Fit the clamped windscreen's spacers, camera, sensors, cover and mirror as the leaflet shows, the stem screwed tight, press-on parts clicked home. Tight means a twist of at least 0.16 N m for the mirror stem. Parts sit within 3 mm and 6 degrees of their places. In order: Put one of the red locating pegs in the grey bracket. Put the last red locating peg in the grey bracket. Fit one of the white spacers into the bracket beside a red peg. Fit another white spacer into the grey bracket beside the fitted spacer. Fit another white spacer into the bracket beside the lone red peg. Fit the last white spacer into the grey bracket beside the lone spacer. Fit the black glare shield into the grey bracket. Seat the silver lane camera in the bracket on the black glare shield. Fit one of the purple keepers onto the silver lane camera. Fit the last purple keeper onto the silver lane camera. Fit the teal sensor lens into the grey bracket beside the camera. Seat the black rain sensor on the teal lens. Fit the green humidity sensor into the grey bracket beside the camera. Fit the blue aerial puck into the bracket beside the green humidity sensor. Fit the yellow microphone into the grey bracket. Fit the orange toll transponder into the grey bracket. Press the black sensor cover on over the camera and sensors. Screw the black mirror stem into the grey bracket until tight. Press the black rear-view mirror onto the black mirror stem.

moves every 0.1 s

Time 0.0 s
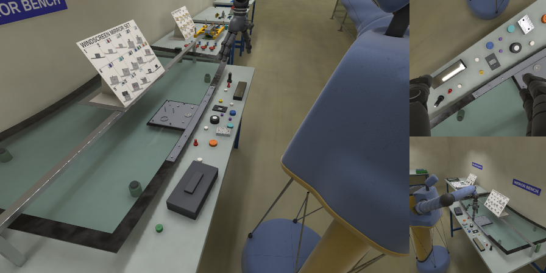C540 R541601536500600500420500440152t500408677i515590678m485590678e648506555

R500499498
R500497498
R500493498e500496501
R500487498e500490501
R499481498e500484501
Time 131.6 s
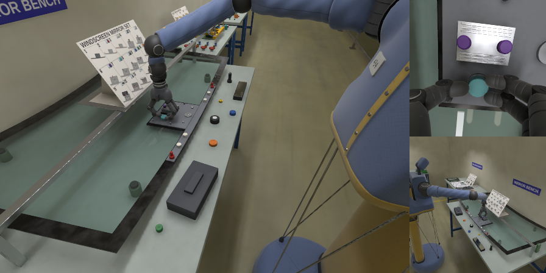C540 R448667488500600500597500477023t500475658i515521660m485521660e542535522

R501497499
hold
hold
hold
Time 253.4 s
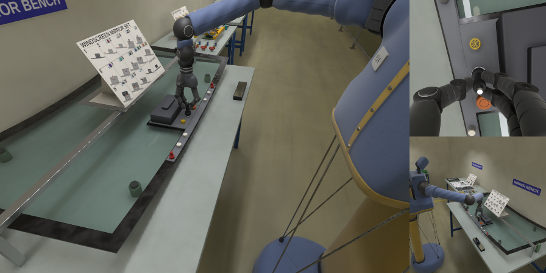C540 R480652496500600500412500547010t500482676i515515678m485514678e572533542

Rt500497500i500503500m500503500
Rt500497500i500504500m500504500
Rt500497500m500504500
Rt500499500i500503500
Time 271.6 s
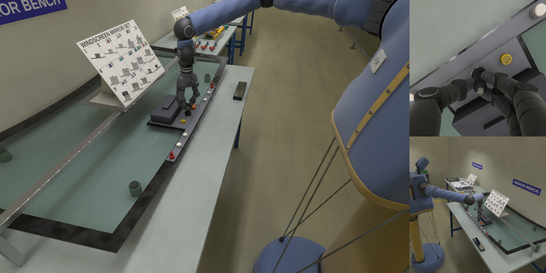C540 R479653497499600499418499443008t500484676i515515678m485513677e573533542

R503498500501522499500e499500499
R503498500500522499500
R502498500500522499500
R502498500501522500500e497498499
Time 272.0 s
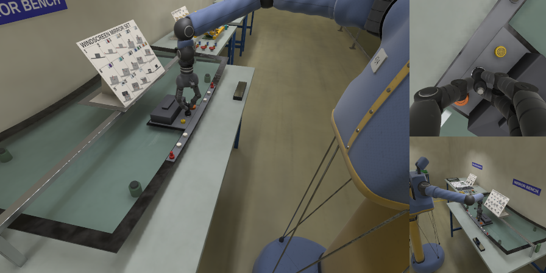C540 R480653497500600499404500471007t500484676i515515678m485513677e573534542

R502498499501522500500
R502498499501522500500
R502498500500521499500
R502498500500517499500
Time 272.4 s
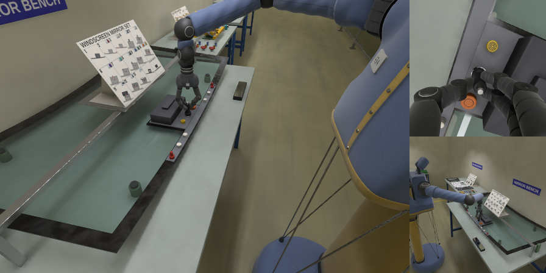C540 R480653497500600500400500501007t500484676i515514678m485513677e573534542

R501498499500494500500
hold
hold
R501498499501500500500
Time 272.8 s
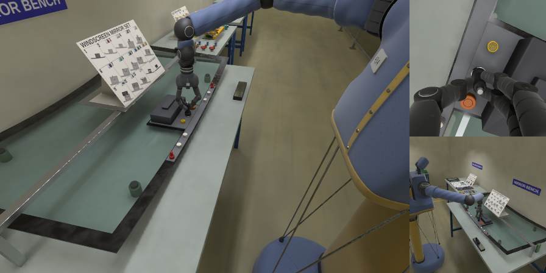C540 R480653497499600500400499495007t500484676i515514678m485512677e573534542

hold
Rt500509496i500490496m500493497
Rt500501500i500499500m500499500
Rt500499500i500501500m500501500
Rt500498500i500503500m500503500
Rt500497500i500504500m500504500
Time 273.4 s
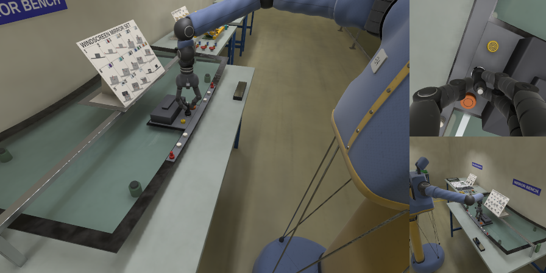C540 R480653497499600500400499495011t500481676i515517679m485514678e573534542

Rt500494500i500507500m500508500
Ri500507499m500509500
Rt500497500
Ri500501499m500503500
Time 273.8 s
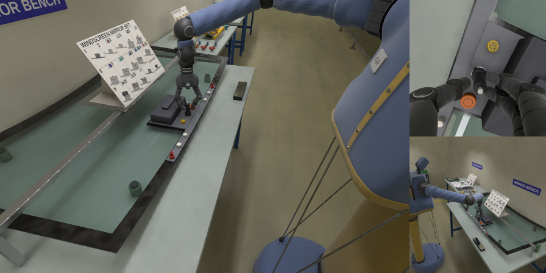C540 R480653497499600500400499495025t500476676i515524678m485523677e573534542

Ri500499500
R501495498
R501487498501500500500e496484499
R501482498501500499500
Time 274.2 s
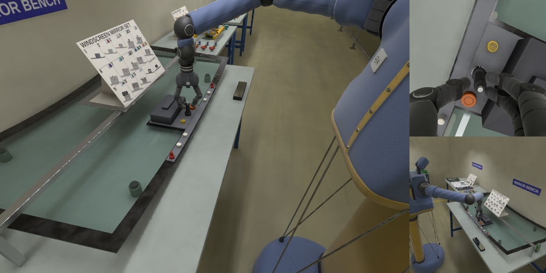C540 R480650497499600501400499495025t500476676i515523678m485523678e572531542

R500480498
R501486499e497478498
R501491500e496478497
hold
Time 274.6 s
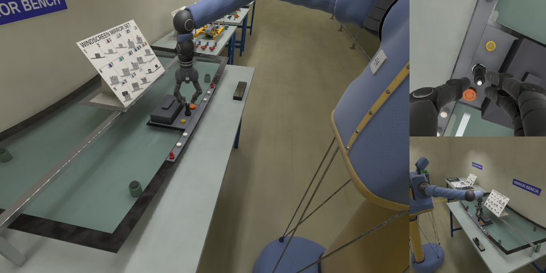C540 R480645497500600501400500495025t500476676i515523678m485523678e571523541

hold
hold
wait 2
R500498498
hold
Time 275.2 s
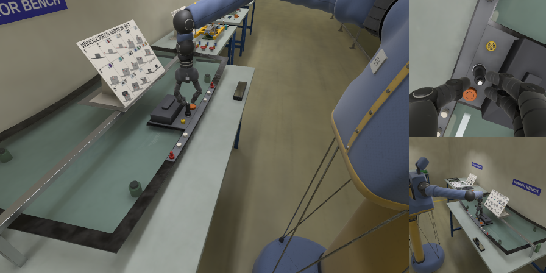C540 R480645497500600501400500495025t500476676i515523678m485523678e571522541

hold
R501499498
hold
R501498499t500496500i500504500m500504500
R504492502t500487500i500513500m500512500
R509485507500501501500t500480500i500519500m500519500
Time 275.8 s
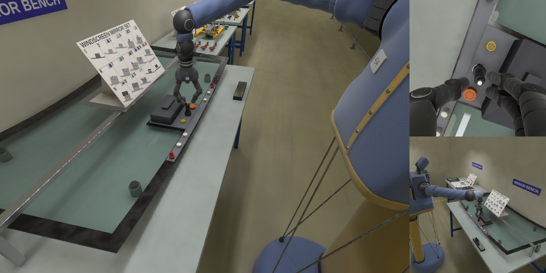C540 R480645497500600501400501495034t500471676i515527678m485527678e571522541

R519486517500503501500i500516500
R529492528500504500500m500509500
R536500534500504500500e540503516
R538504537500504500500
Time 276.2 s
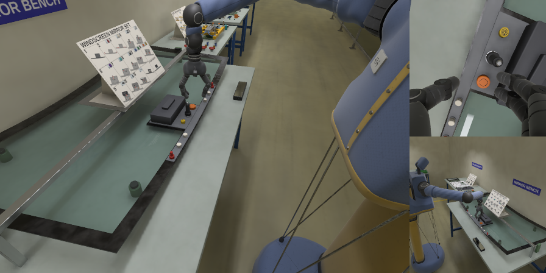C540 R491642508500600501400500500064t500456676i515543678m485542678e586522547

R538506537500504500500
R538508537500504499500
R537508537500505500500
R538509537500505500500e544507509
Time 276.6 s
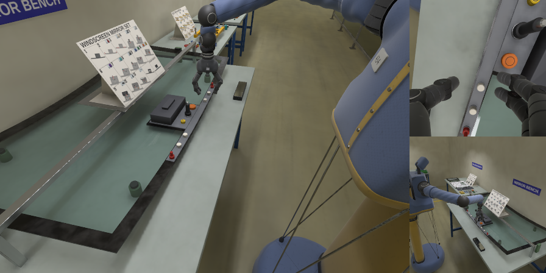C540 R506645524500600501400500506065t500455676i515543678m485542678e605525553

R538508536500504500500e542504507
R537508536501504500500
R537508537501505500500
R538509537500505499500
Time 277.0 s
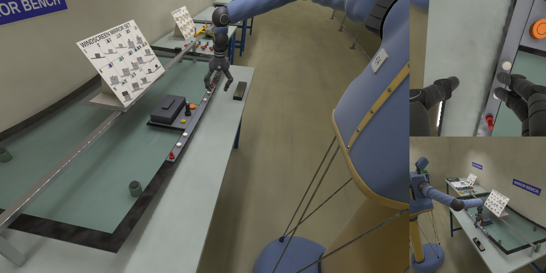C540 R522650540499600501401499513065t500455676i515543678m485542678e623528555

R538509537500504500500
R538509537501504500500
R538509537501504500500
R537508536501504500500
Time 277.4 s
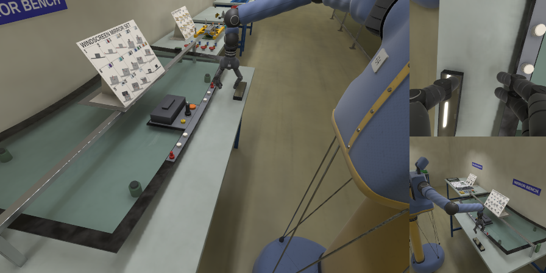C540 R538654556500600501402500519065t500455676i515543678m485542678e640531556

R537509537500505500500
R537510536500505500500
R535511535501504500500
R534512532501504500500
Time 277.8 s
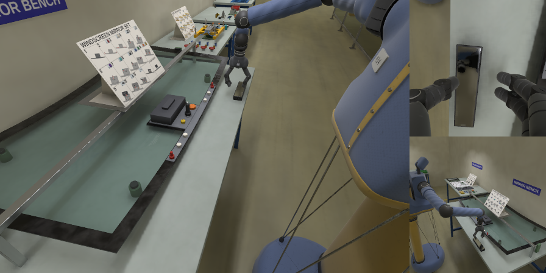C540 R553659572500600500403500525065t500455676i515543678m485542678e653533554

R525511523501503500500
R516511515501502500500
R506506506
R502501501
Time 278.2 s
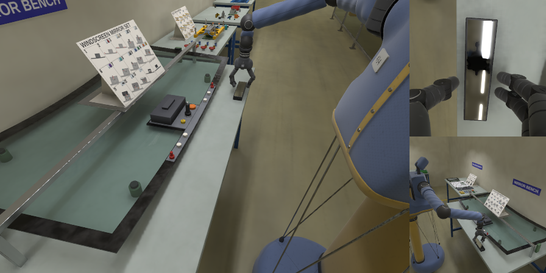C540 R561664579500600501404500528065t500455676i515543678m485542678e657534554

hold
hold
R501505497
R501512496500500499500
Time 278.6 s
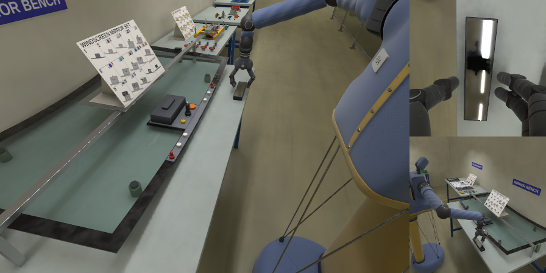C540 R561665579500600501404500528065t500455676i515543678m485542678e657534554

R501515496
R500513498
R500507498
R501501498
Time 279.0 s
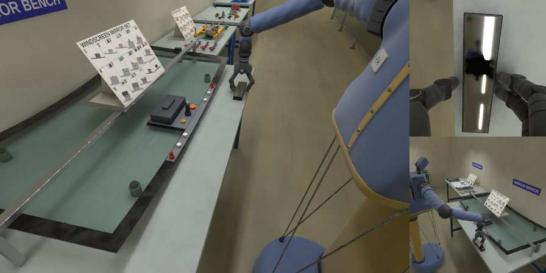C540 R561671579501600501404501528065t500455676i515543678m485542678e654534554

hold
hold
Rt500504500i500496500m500496500
Rt500505500i500495500m500495500
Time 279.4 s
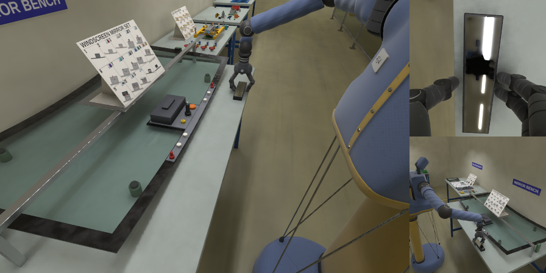C540 R561671578501600501404501528064t500456676i515542678m485542678e654534554

hold
Rt500505500i500495500m500496500
Rt500505500i500495500m500501500
Rt500505500i500495500
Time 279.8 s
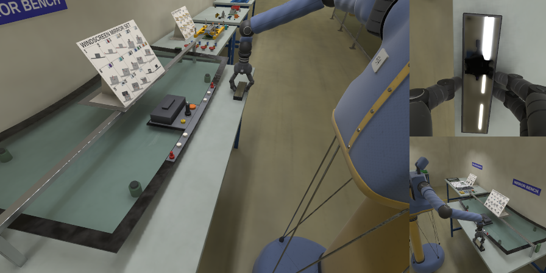C540 R561671578501600501404501528054t500462677i515538678m485539678e654534554

Rt500502500i500498500m500497500
Rt500508498i500493498m500492499
Rt500513496i500489497m500488498
Rt500514496i500488497
Rt500515497i500487498m500488498
Rt500515497
Rm500489498
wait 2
R496490494
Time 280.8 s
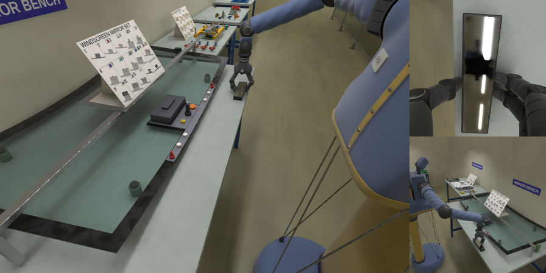C540 R561671578501600501404501528051t500463676i515536678m485536678e654534554

R490482488
R479477477
R471477469
R465478463e472495504
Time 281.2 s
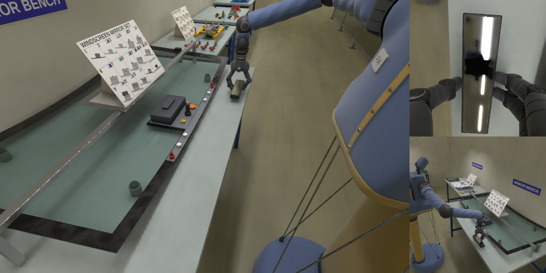C540 R553663570501600501404500528051t500463676i515536678m485536678e651533555

R464480461
R464481461
R464482461499500500500
R463481461
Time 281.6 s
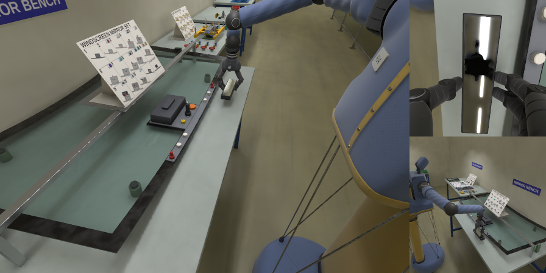C540 R537656554501600501404500528051t500463676i515536678m485536678e638532556

R464482461
R464482460
R463482460
R463482461
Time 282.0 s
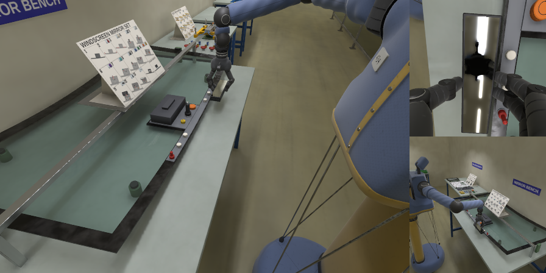C540 R521649539501600501404500528051t500463676i515536678m485536678e622531555

R463482461
R464482460
R464482460
R464483461
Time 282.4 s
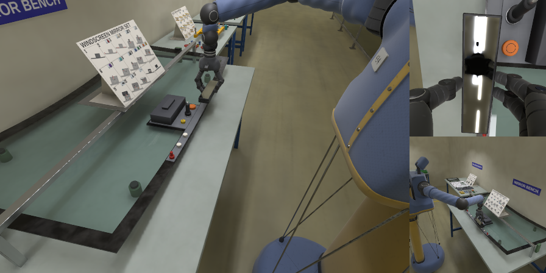C540 R505643522501600501404500528051t500463676i515536678m485536678e604529553

R463483461
R463484460
R464486460
R465490463
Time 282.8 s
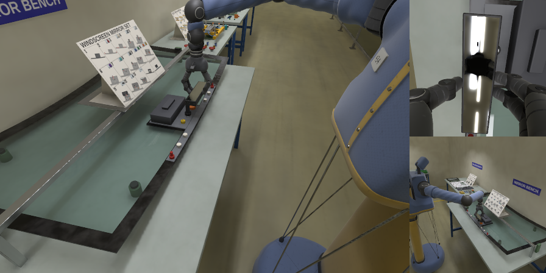C540 R489637506501600501404500528051t500463676i515536678m485536678e585528547

R469495466
R479503476
R489509487500500500500
R497507495
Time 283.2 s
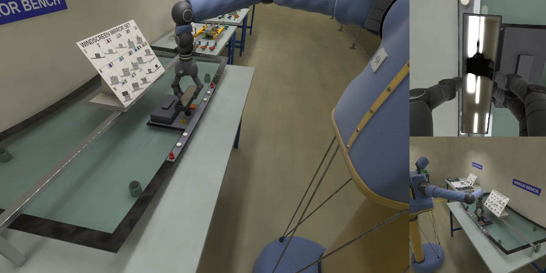C540 R479639496501600501404501528051t500463676i515536678m485536678e573530542

Re489460493
hold
hold
hold
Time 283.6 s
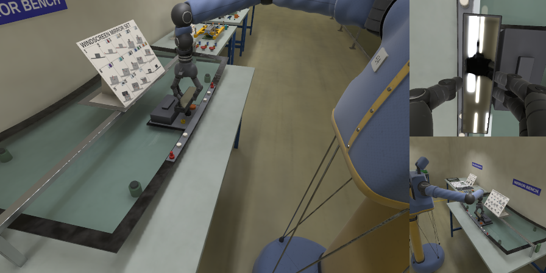C540 R479639496501600500404501528051t500463676i515536678m485536678e573530542

R499499499
R499500499500500501500
R500502499
R501503499
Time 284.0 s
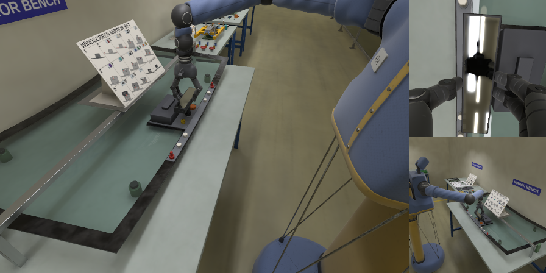C540 R479641496500600500404500528051t500463676i515536678m485536678e573531542

R501503499
R501503499
R501504499501500500500e496488498
R501504498e495486498
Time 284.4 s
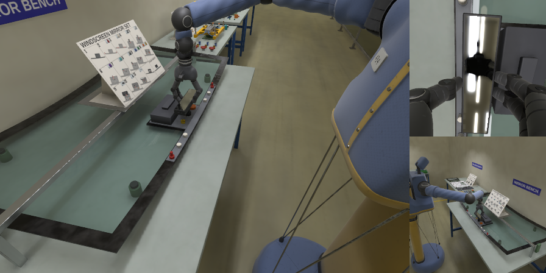C540 R479643496500600501404500528051t500463676i515536678m485536678e572529542

R500502498e496492498
R501504499e499500500
R501504499e499501500
R501498499
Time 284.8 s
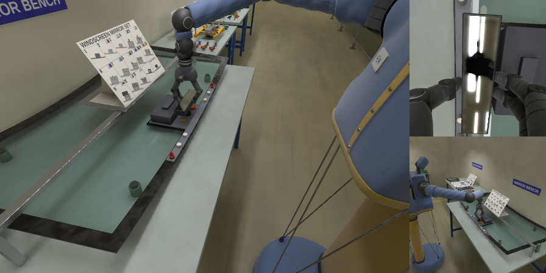C540 R479644496500600501404500528050t500463676i515536678m485536678e571527541

R500498499
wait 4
Rt500514496i500489497m500491498
Rt500506499i500495499m500496499
Rt500499500i500501500m500501500
R501499498t500498500i500502500m500502500
Rt500498500i500503500m500503500
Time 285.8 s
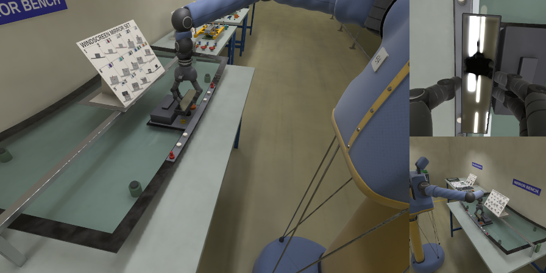C540 R479644496500600501404500528054t500461677i515537678m485537678e571526541

Rt500497500i500504500m500504500
Rt500496500i500504500m500504500
hold
hold
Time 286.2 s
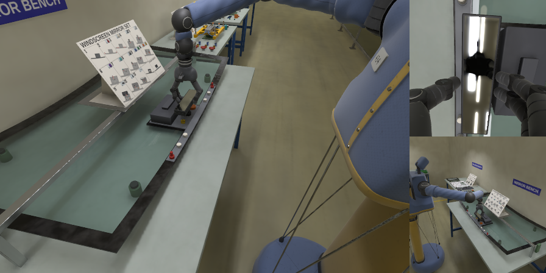C540 R479644496500600501404500528062t500457677i515541678m485541678e571527541

R501491499e500493500
R501481499e501483500
R501467498e502479500
R503457497e505479501
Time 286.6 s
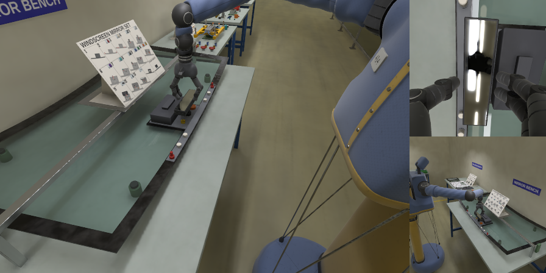C540 R479637496500600501404500528063t500456677i515542678m485542678e572521541

R509453496e510480503
R518458494e516485506
R529467491e521480507
R539478487e525472507
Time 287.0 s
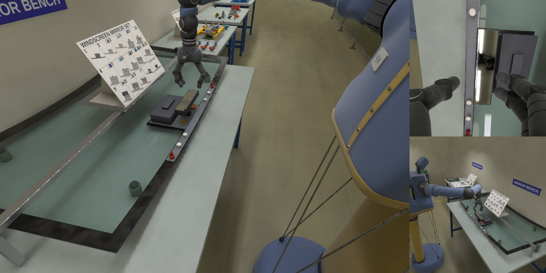C540 R485620494499600501404499528063t500456677i515542678m485542678e579512544

R545487485e526468505
R545492485499500499500e526476505
R539495487e523491506
R529497491
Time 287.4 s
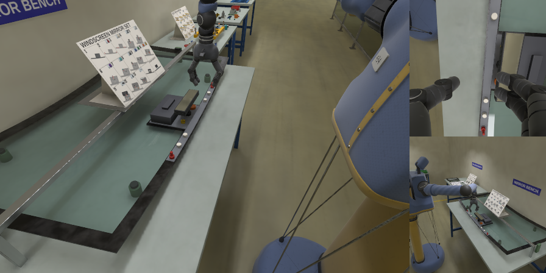C540 R503617489499600501404499528063t500456677i515542678m485542678e590502546

R517498495
hold
hold
hold
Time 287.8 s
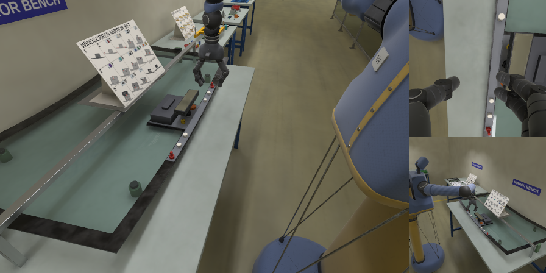C540 R507617488500600500404500528063t500456677i515542678m485542678e592503547

hold
hold
hold
hold
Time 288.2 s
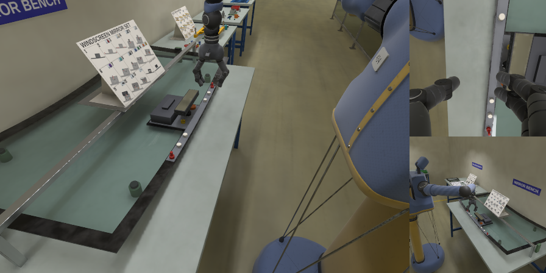C540 R507616488500600500404500528063t500456677i515542678m485542678e592503547

hold
hold
hold
hold
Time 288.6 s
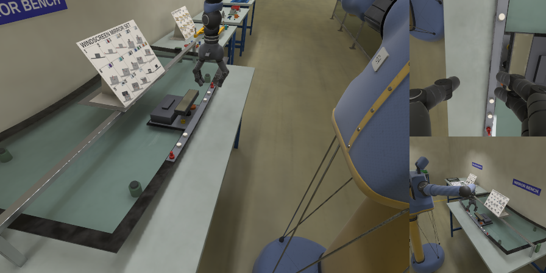C540 R507616488500600500404500528063t500456677i515542678m485542678e592503547

hold
hold
hold
hold
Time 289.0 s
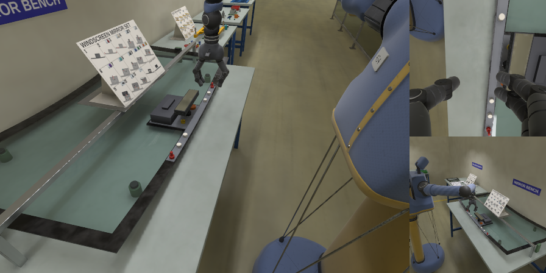C540 R507616488500600500404500528063t500456677i515542678m485542678e592503547

done
